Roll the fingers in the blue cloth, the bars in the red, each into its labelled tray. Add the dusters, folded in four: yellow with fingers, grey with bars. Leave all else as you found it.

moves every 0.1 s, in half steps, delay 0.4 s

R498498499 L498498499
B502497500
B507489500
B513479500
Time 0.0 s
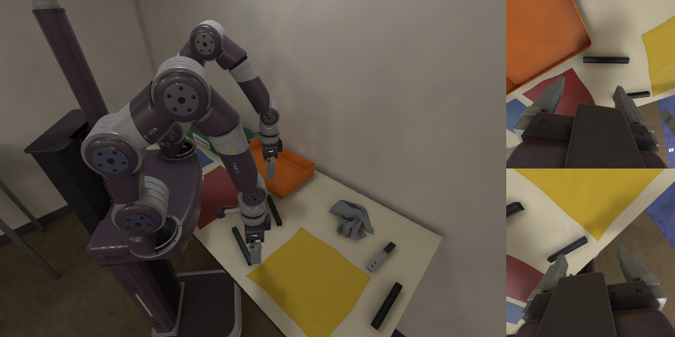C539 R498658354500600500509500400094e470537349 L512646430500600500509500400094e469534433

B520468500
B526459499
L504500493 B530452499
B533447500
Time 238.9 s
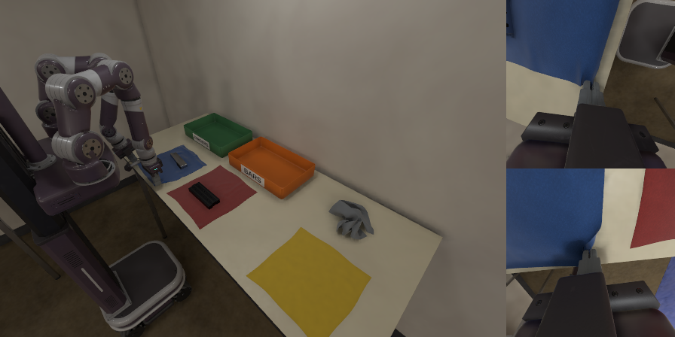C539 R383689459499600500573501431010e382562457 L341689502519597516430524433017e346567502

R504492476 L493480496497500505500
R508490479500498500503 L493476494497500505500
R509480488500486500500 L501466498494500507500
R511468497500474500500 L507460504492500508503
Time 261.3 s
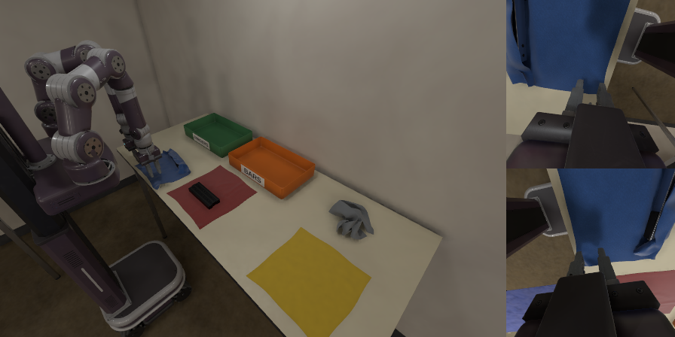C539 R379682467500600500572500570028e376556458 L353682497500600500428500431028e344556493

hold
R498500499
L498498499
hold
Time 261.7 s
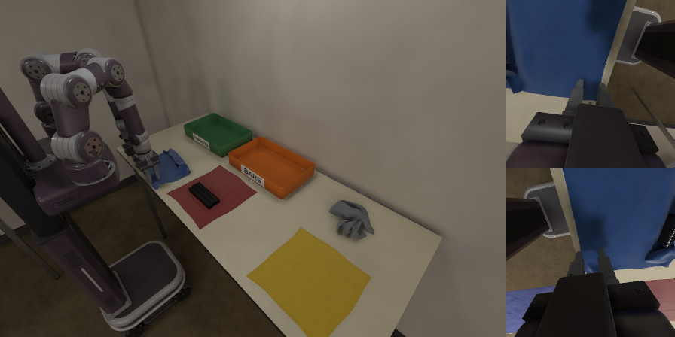C539 R377688466500600500572500570028e375562457 L351687495500600500428500431028e342561491

hold
hold
hold
hold
L500500500
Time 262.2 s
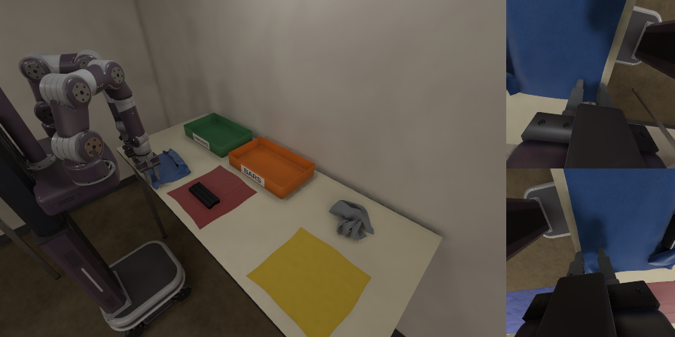C539 R377688466500600500572500570028e375562457 L351688495501600500428500431028e342562491

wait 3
R499506496 L501506496
R499512496 L501514496
R501512496 L499514496
R501508498 L499508498
R501506498 L498506499
hold
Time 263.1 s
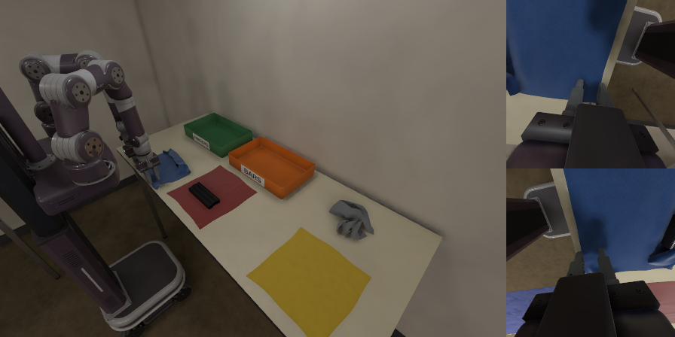C539 R377689465500600500572500570028e375562457 L351689495501600500428500431028e342562491

R499500498 L498504499
hold
hold
hold
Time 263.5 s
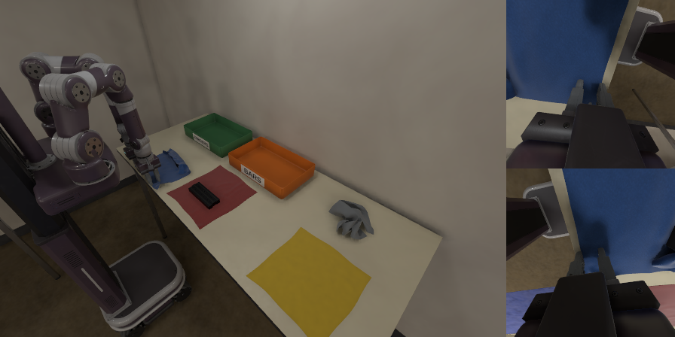C539 R377691465500600500572500570028e375565457 L351691494500600500428500431028e342565491

R500502500500500500494 L500504500500500500495
hold
hold
hold
R500502500500500500495 L501504502500500500494
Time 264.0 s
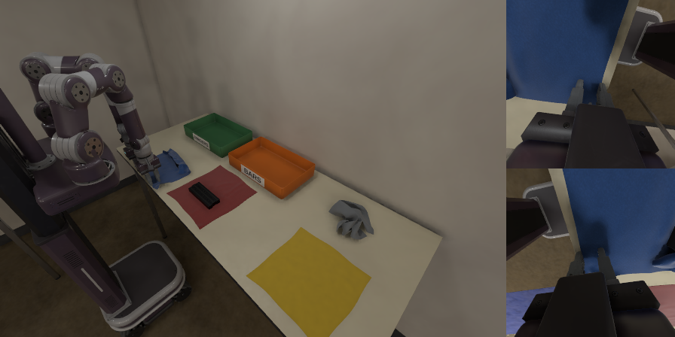C539 R377691465500600500572500570028e375565456 L351691494500600500428500431028e343565491

R501502502 L503504503
R503502503500500500495 L505506503501500498495
R503502505 L505506503
R503502505500500500496 L505506505500500500496
R505502505 L505506505
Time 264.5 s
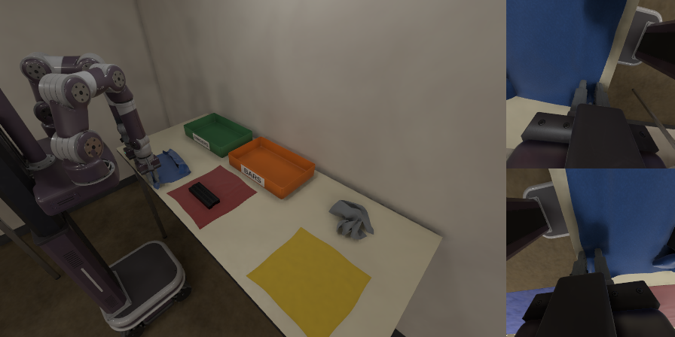C539 R377691465500600500572500570017e375565457 L351691494500600500428500431018e343565491

hold
hold
hold
R502502501500502500497 L502506501501500498497
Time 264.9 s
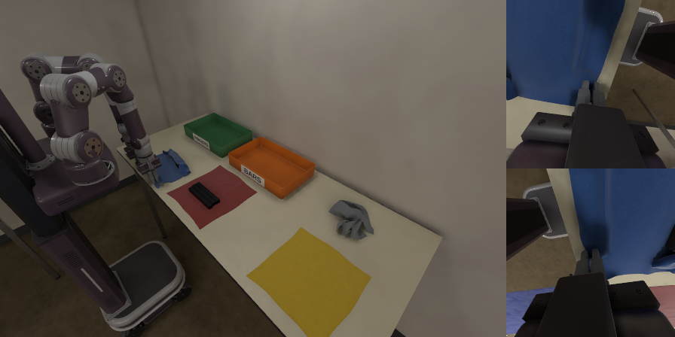C539 R377691466500600500572500570008e375565458 L352691495500600500428500431009e344565492

hold
R502502501500500500505 L501506502500500500504
L501504502500500500495
R502502501500500500495
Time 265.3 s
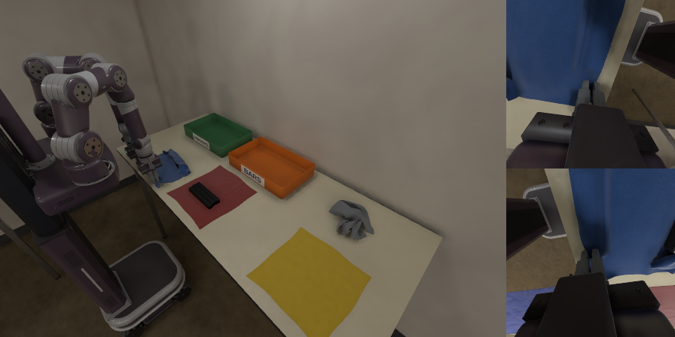C539 R378691466500600500572500570008e376565458 L352691495500600500428500431008e344565492

L500506500
hold
hold
hold
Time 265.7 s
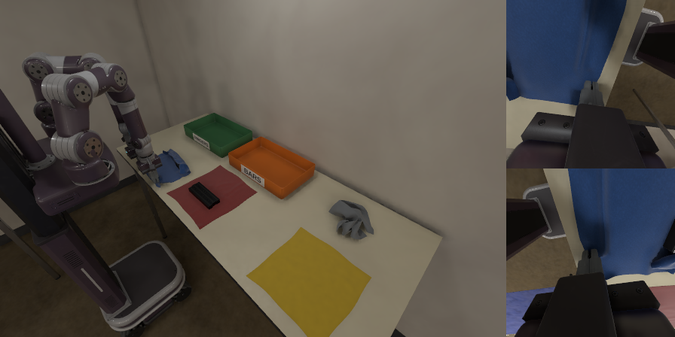C539 R378691466500600500572500570004e376565458 L353691496501600500428500431001e344565492

hold
hold
hold
hold
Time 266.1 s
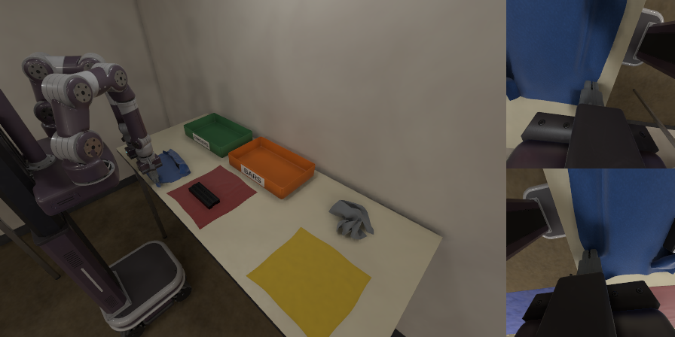C539 R378691466500600500572500570002e376565458 L353691496501600500428500431001e344565492

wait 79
R502486501 L503490503501500504500
R503472503 L505474505502500507500
R508462508 L511460507504498509500
R510460509e503466488 L512456508502498509500e518460501
R513456512 L516454510
R517452515498500501500e503466468 L522442512
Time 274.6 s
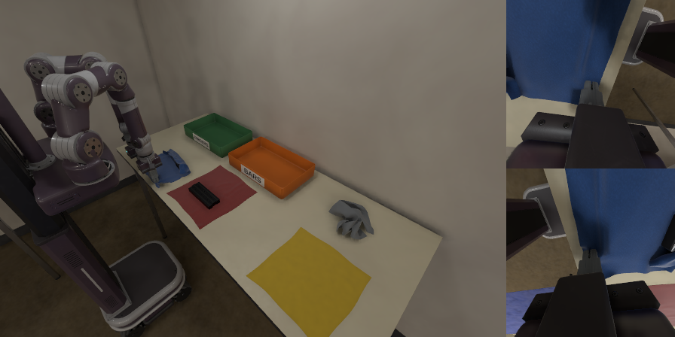C539 R378688467500600500572500570002e376562458 L353689496498600501428499431001e347562493

R521452516496500501500e501472451 L530430518495502503500e504458507
R534444521496500501500 L535434524494502500500
R547438519490500497500e505468443 L533446523e505456520
R546448523490500497500e499486435 L534456528496500499500e509476513
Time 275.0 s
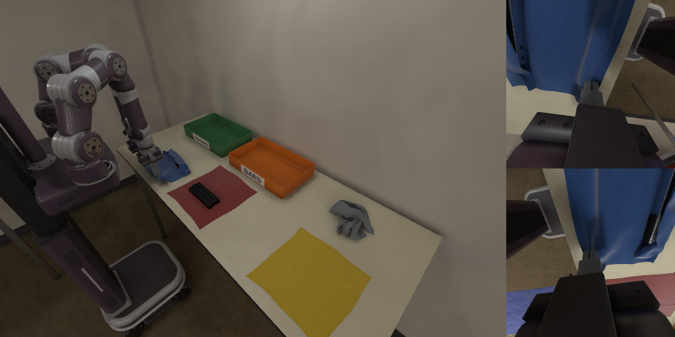C539 R381681469499600501572500570002e378555459 L355682498495600503428498430001e350557494

R541464524490500497500e496500462 L538464527496500501500e492482512
R538470529487500494500e499506487 L542468530496500501500
R540476536487500494500e500514492 L543474534496500501500
R552470545487500494500e503518495 L544476537496498501500
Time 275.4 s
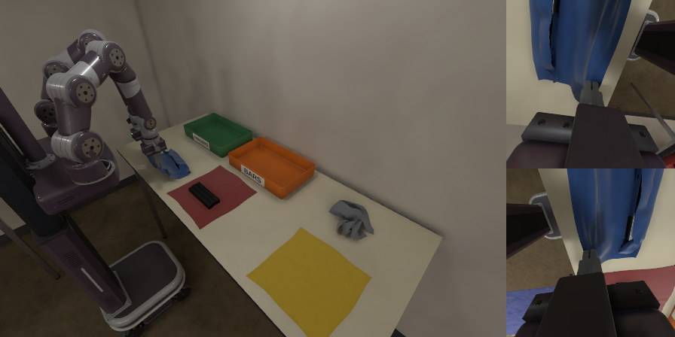C539 R386671474495600502572502570002e381547455 L362670504495600499428496431001e350545496

R573466561485500496500e516524502 L542484536493500502500
R594464575484500498500e528532510 L546490537
R612468590482502499500e540546521 L548502538498502501500
R633476606479506501500e554560531 L548512538498504499500
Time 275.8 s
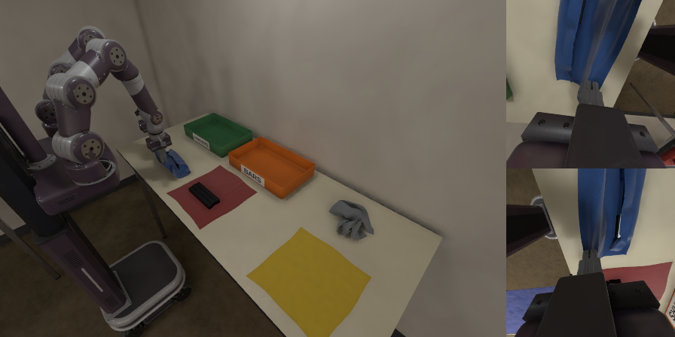C539 R390668476493600502572504570002e384546452 L372663510494600496428493431001e349543499

R650488619477508502500e567580545 L548522538498508499500
R636508601475510500500e555596542 L547530540498508501500
R623528589477510494500e547610542 L543534532499508502500
R610538575475510493500e540620538 L538536529500506500500
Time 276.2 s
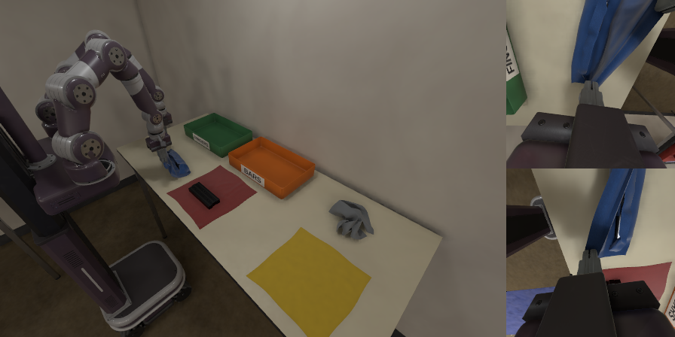C539 R391667478493600502572504570002e384546452 L382662518492599492428489432001e351547503

R599556564475508491500e533632540 L531544523498506499500
R601574564473508493500e538652543 L527550522498504499500
R594590558473508491500e530662541 L527558522498504501500
R583598551472506490500e523668539 L525560521
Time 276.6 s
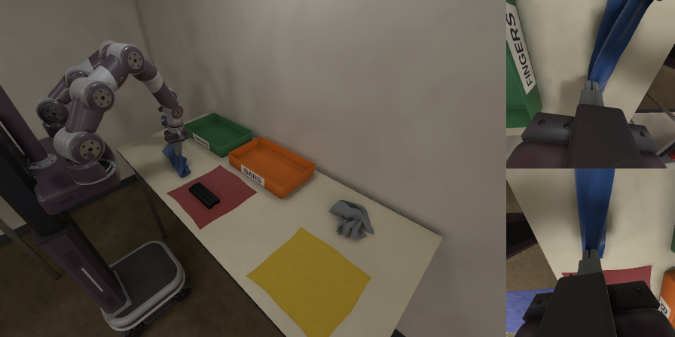C539 R406668491486599501574509566002e395551459 L392670527490599490424487437001e358560509

R573598543472506488500e516664533 L517554515498504501500
R553578527472504488500e500640523 L510538509
R540560519e489622518 L504518501
Re470582504
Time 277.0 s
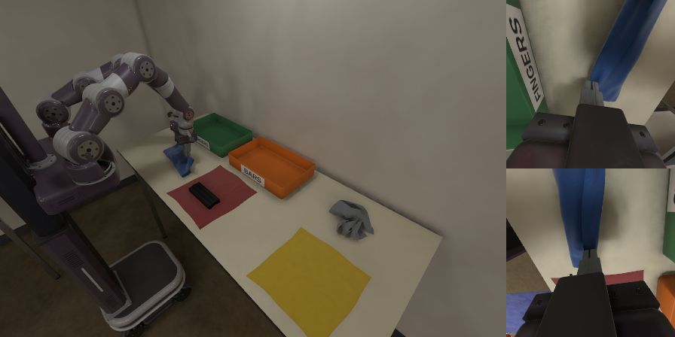C539 R414674497483599501576513563002e401558463 L398680531489599488422484439001e362570512

R504498499477496479500e455546496
Re455548498
Re457550499
Re457552499
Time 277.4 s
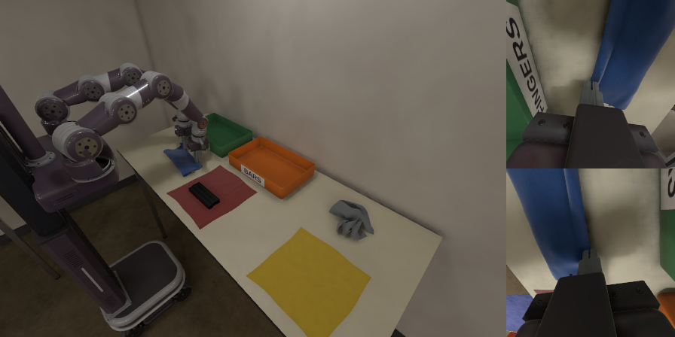C539 R422687502479598499578517560002e409575468 L400687533488599488421483441001e365580515

Re473522524
Re473522524 L498498499
R499498498500500500500
R499498498502500501514 L499500498500500500514
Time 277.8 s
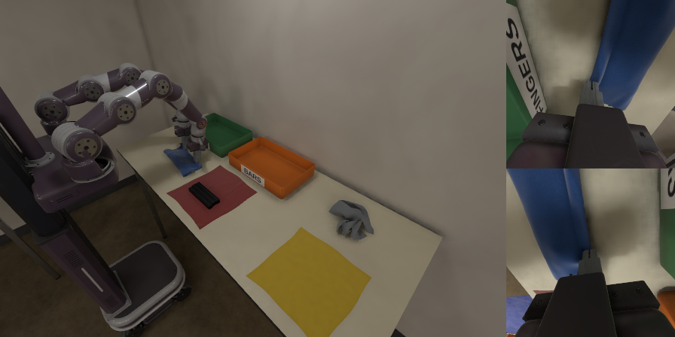C539 R422687501480598500579516560002e409575468 L400687533489599488421484441001e365580514

R499500498509500506505 L499504498500500500507
R501502498514500510500 L499508498
R501502496517500513505 L497506497503500497512
R497502497517500513527 L493502494508500494523
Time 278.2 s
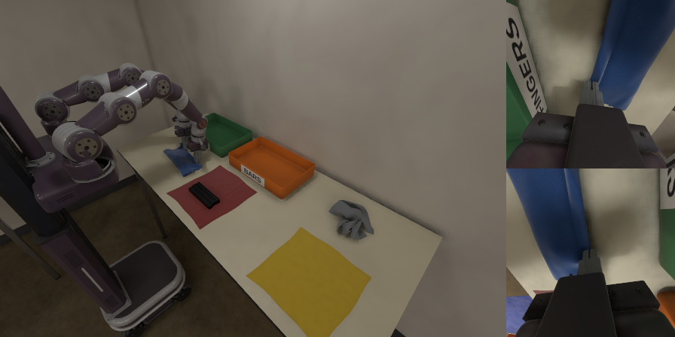C539 R422687501480598500579516560016e409575468 L400687533489599488421484440016e365580515

R491500494 L491498494511500490500
R488500491506500500500 L491498494509498490500
R491502495511502490500 L496502499512498487500
R499506502514504485500 L503506503512498487500
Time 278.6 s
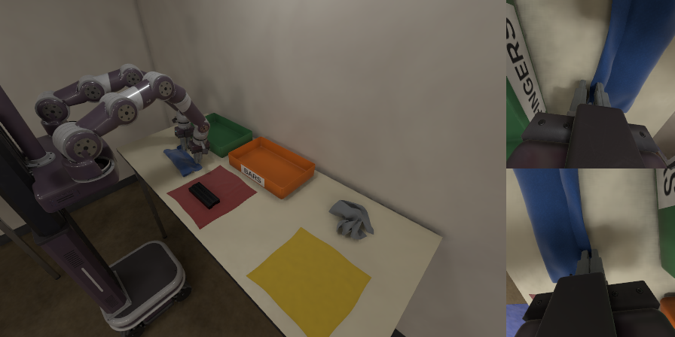C539 R422688501473596509577516561021e412575465 L400688533490599489421485440030e365581514

R509502506509504488500 L512504508508498492500
R518498511 L517500513
R526498519 L526498519
R529500522 L531498523
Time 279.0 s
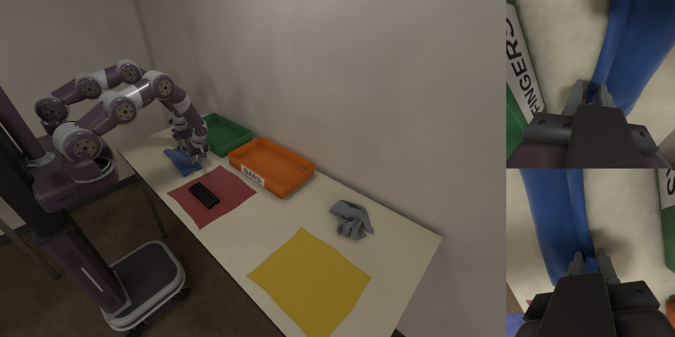C539 R420689500475595517578510562030e413574464 L399689532498600497421497439030e365576513

R527500522 L527498522
R519496515 L521494516
R510484509 L512482509
R501472502 L503472503
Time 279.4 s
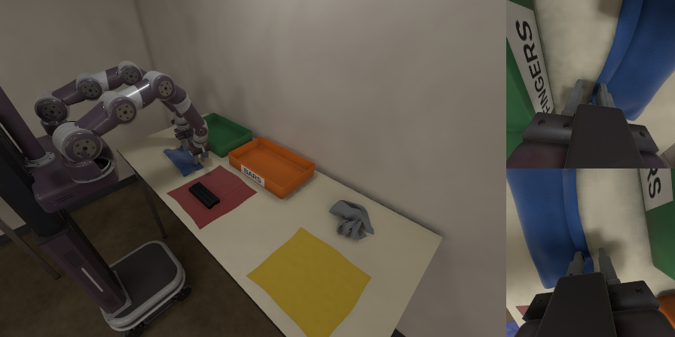C539 R426689504478596519579506561030e414576464 L405690536500600499421499438030e365579513

R500460500 L498460499
R499454496502500501505 L497456497501500498510
R500454485 L492456485
R499456473 L483462471500500500520
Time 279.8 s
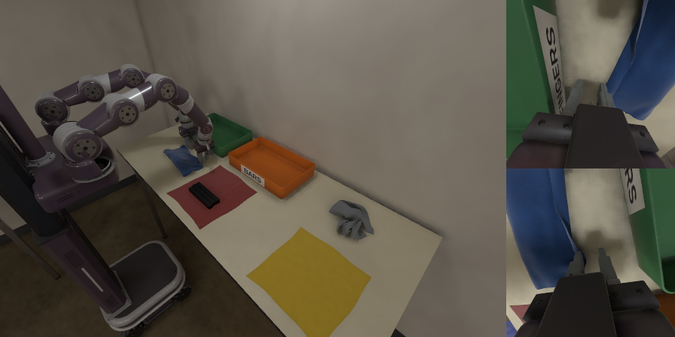C539 R429687507478596519579506561030e414577464 L408687539500600499421500438030e366581514

R500454454 L474464451
R498452437 L465466437499500502510
R496456431 L462468428
R496462431498498499505 L463470430500500500510
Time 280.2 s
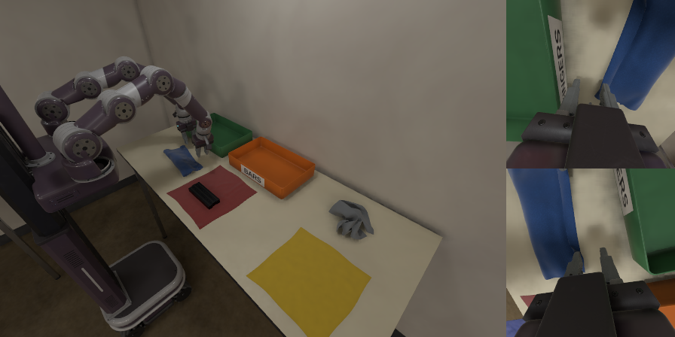C539 R429678505478595520579505561035e413569462 L407679537501600500422501438050e364573513

R496474445 L471478445
R497484464 L481486464
R498492483 L488494482
hold
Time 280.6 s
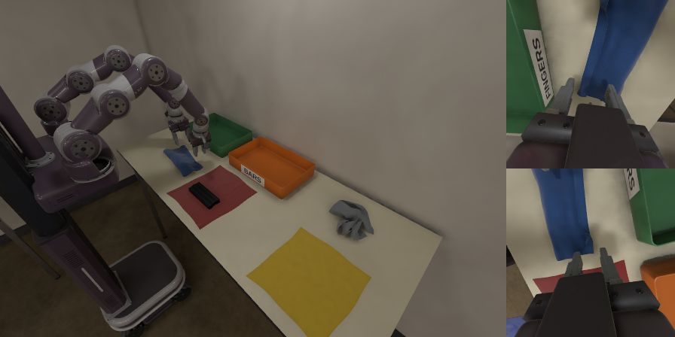C539 R429669493478595521579505561035e413558454 L400672524501600500422501438070e362561506

hold
hold
hold
hold
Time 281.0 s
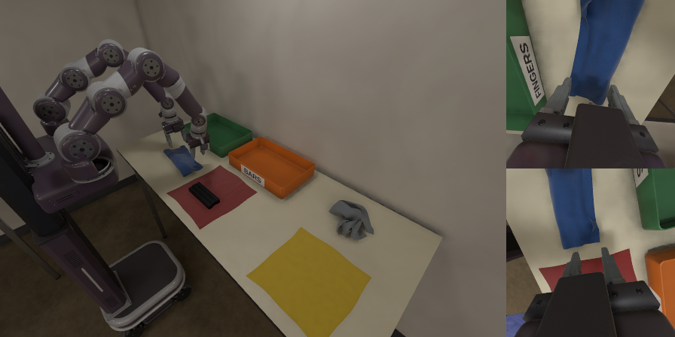C539 R429666486478596520579505561040e413553450 L397670518501600500422501438070e360555501

R498496501502500499500
R498494508507500498500
R500490515511500497500
R504486522514500493500
R510484525518500488500
R514480526521500483500
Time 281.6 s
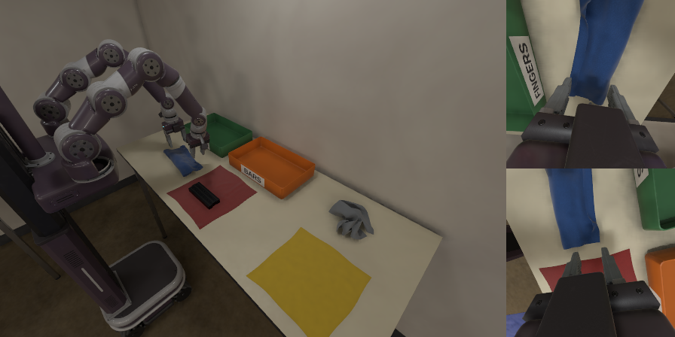C539 R429666486479596520579505561040e413552450 L397670518501600500422501438070e360555501

R518476524522502479500
R527474516519502474500
R532476503514504471500
R536478489506506469500
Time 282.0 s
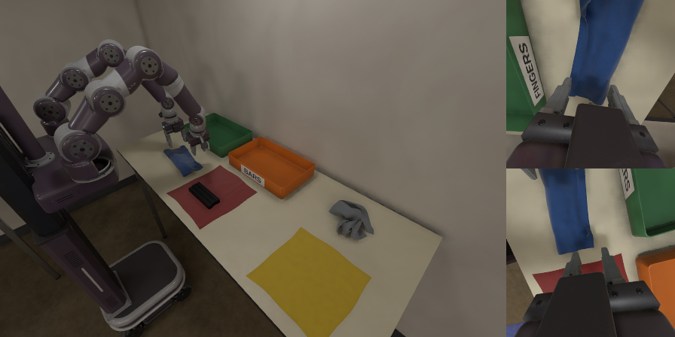C539 R430664491483594530579495561040e412551449 L397670518501600500422500438070e360555501

R533482471498506468500
R527488453490506468500e478484482
R518494434480508474500e477484484
R502500422474506483500e476486481 Le500504500
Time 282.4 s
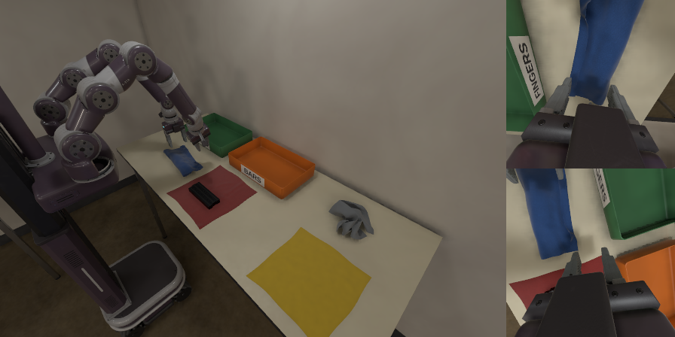C539 R437659494503590543576471557040e408546445 L397670518501600500422500438070e360555501

R486504413470504490500
R470508411468502497500e480486488
R453512413469502506500e477492484 Le504502501
R438512421472500513500e476496483 Le504502501
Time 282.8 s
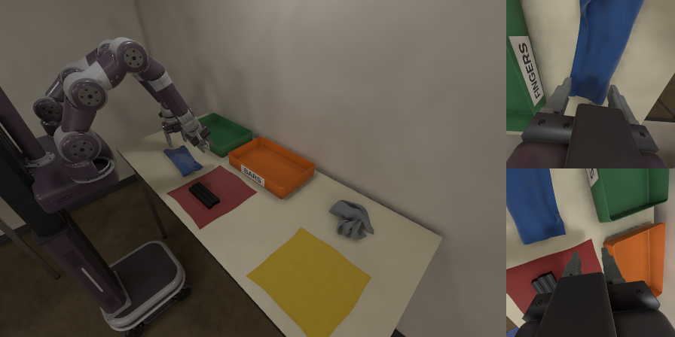C539 R442657485521591536572461557040e405544442 L397670518501600500422500438070e360555501

R429512431476496518500e477498484 Le504502501
R428510443480494521500e485496488
R433506457486496521500e486500490 Le502502501
R440504469490496520500e488498491
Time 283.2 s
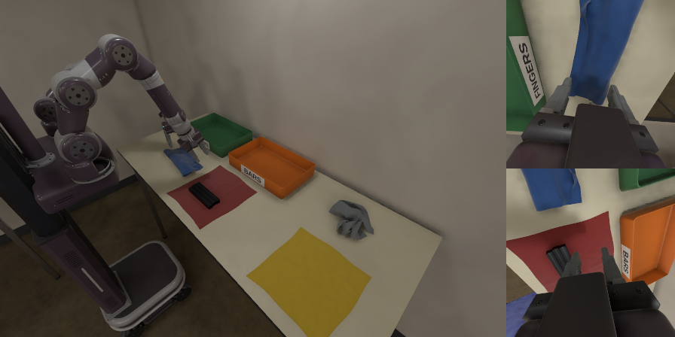C539 R436659465523596514573474563040e398541436 L397670518501600500422500438070e360555501

R450502478493496517500e490500491 Le502502501
R460502485496496514500e495500495
R475500491499498510500e499500496
R487500494
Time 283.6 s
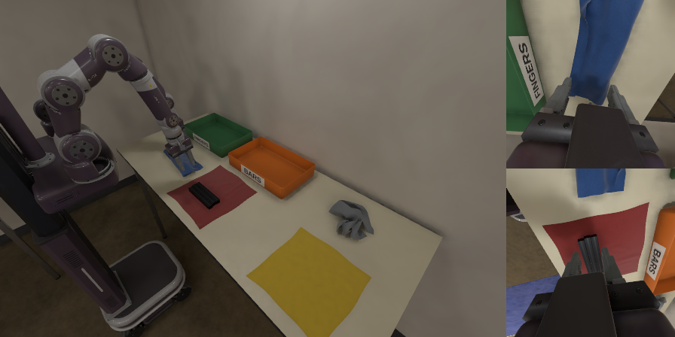C539 R423661455511599503573490567040e395540434 L397670518501600500422500438070e360555501

hold
hold
Re493506494 L493508481500502500503e499508489
L488518466
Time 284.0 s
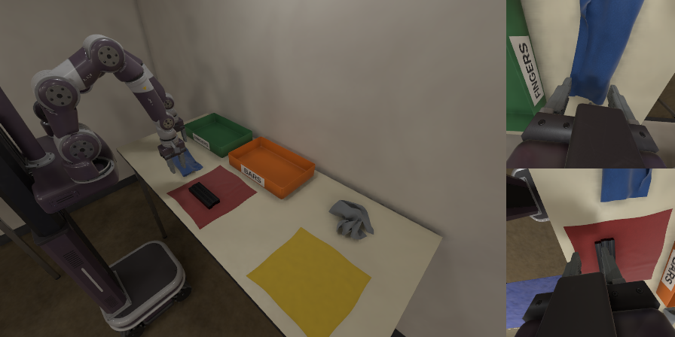C539 R415661451500600500572500569040e393540432 L397670518501600500422500438070e360555501

L488522461500500500495
R500496500 L489520464500500500493
L491524471
L494524478
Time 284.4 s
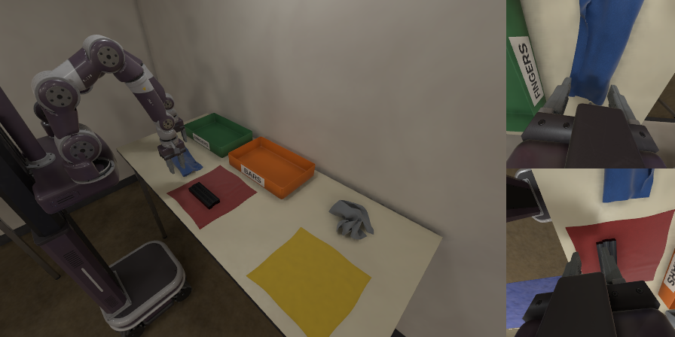C539 R415661451500600500572500569040e393541432 L397671516501600500421500438073e360555501

L496526484
L497530489
L500528494
L499520496
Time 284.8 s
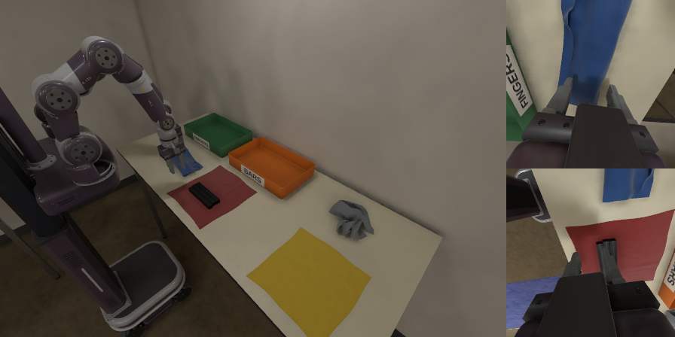C539 R415661451500600500572500569040e393541431 L395676508500600500421500439066e363558497

L499510498
hold
hold
hold
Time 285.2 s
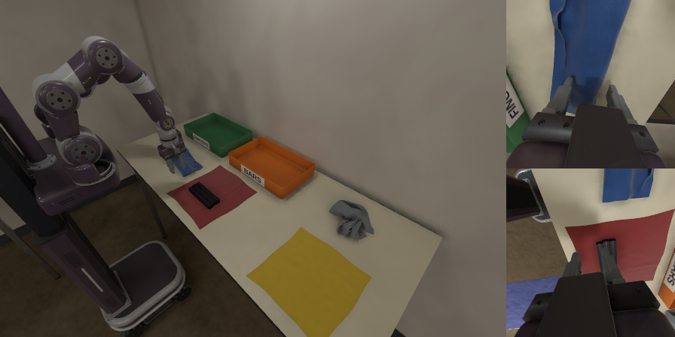C539 R415661451500600500572500569040e393541431 L394682507500600500421500439066e365562497

hold
hold
hold
L498498501
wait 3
L496510499
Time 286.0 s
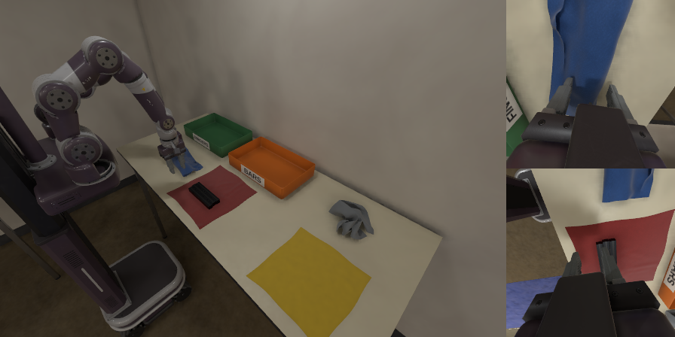C539 R415661451500600500572500569040e393541431 L395683506500600500421500439066e366563497

L496522499
L498524499
L498520499
L498514499
L498512499
